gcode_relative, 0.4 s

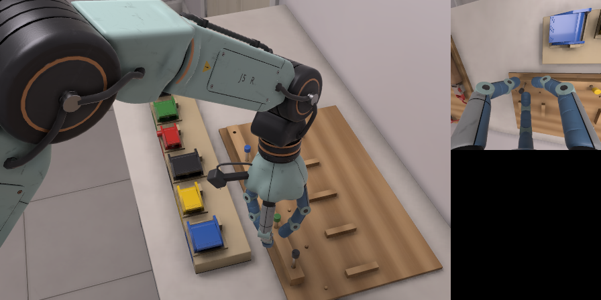R 456 171 117, -7 -22 -97, 51 83 -22, 24, tips 0 -20 147, 17 10 146, -17 10 147. Base. Camera 280 -265 794, 16 67 -73, 97 -23 0

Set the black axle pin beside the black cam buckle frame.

G91 G1 X31.8 Y-16.8 Z-7.0 A10.5 B-3.1 C-12.6 S23.8
